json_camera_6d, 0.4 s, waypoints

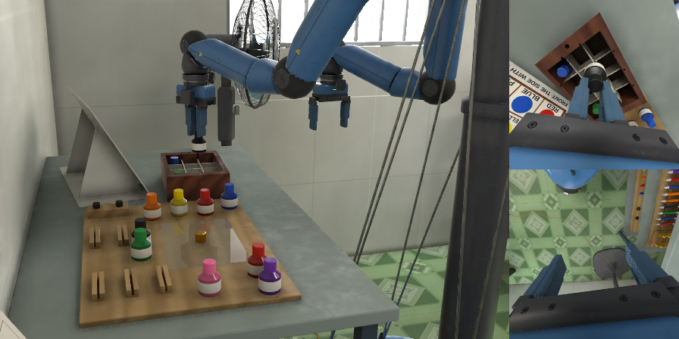R 222 -136 1745, -1 96 29, -92 10 -37, 94. L -153 -101 1541, -1 96 29, 85 16 -51, 20. Base. Camera 496, 1 -96 -29
{"right": {"position": [0.222, -0.136, 1.745], "rotation": [0.384, 0.274, -0.882, -0.923, 0.103, -0.371], "gripper": 0.094}, "left": {"position": [-0.153, -0.101, 1.541], "rotation": [0.533, -0.239, 0.812, 0.846, 0.162, -0.508], "gripper": 0.020}, "base": [0.000, 0.000, 0.000]}

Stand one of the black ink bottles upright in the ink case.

{"right": {"position": [0.221, -0.136, 1.745], "rotation": [0.384, 0.274, -0.882, -0.923, 0.103, -0.371], "gripper": 0.094}, "left": {"position": [-0.135, -0.100, 1.577], "rotation": [0.534, -0.243, 0.810, 0.845, 0.163, -0.509], "gripper": 0.000}, "base": [0.000, 0.000, 0.000]}
